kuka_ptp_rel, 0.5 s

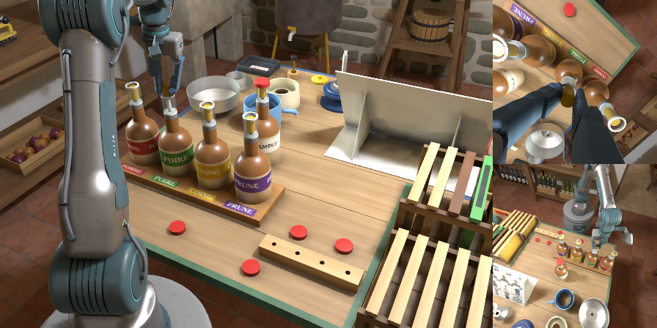R joints -1 24 84 4 72 6, 603 27 284, 0 6 -100, 11 99 6, 21. Torso joints 89. Base. Camera -410 -293 829, 79 9 -61, 8 -100 -4

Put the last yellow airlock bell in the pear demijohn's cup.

PTP_REL {A1 -0.04, A2 -0.12, A3 0.74, A4 -0.01, A5 -1.00, A6 -0.01}
GRIP(36.8)
